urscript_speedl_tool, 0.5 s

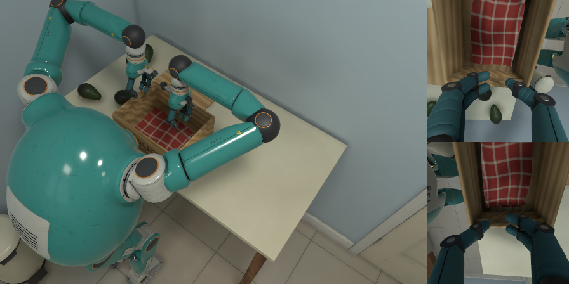R -64 930 730, -4 100 -6, 58 7 81, 27, tips 0 -22 145, 12 22 146, -12 22 146. L -219 931 862, -4 100 -6, -54 -7 -84, 26, tips 0 22 145, 12 -21 146, -12 -21 146. Base. Camera 1135, 5 82 57, 100 -6 0

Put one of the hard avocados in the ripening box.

speedl(in_tool([-0.015, -0.003, -0.003, -0.01, 0.01, -0.04]), a=5) # right
rq_move(163) # right
set_thumb([0.000, -0.026, 0.000]) # right
set_index([0.000, 0.026, 0.000]) # right
set_middle([0.000, 0.026, 0.000]) # right
speedl(in_tool([-0.014, -0.004, -0.005, 0.03, 0.01, -0.04]), a=5) # left
rq_move(164) # left
set_thumb([0.000, 0.026, 0.000]) # left
set_index([0.000, -0.026, 0.000]) # left
set_middle([0.000, -0.026, -0.001]) # left
set_base([0.000, 0.000, 0.000])
